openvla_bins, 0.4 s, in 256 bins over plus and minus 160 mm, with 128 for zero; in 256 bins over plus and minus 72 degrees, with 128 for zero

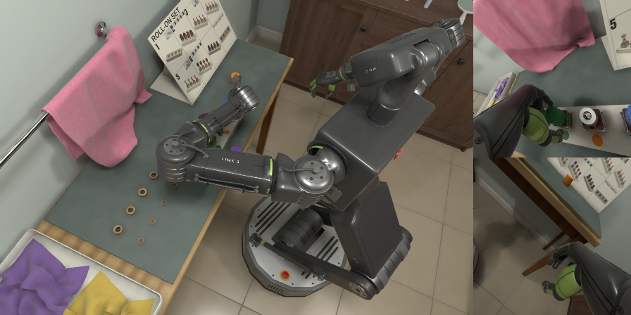R 365 -276 1469, -6 49 87, -97 -25 7, 33, tips 15 23 124, 23 71 125, 6 71 125, -10 41 66, -21 39 60. L -90 -81 1127, -6 49 87, 99 -5 9, 36, tips 15 -12 125, 15 -81 125, 6 -44 74, -10 -40 66, -21 -39 60. Base. Camera 1836, 6 -49 -87

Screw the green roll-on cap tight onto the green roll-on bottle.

128 128 128 128 128 128 87 128 128 128 128 128 128 128 128 128 128 128 128 128 128 128 128 128 130 128 128 128 95 128 128 128 128 128 128 128 128 128 128 128 128 128 128 128 128 128 128
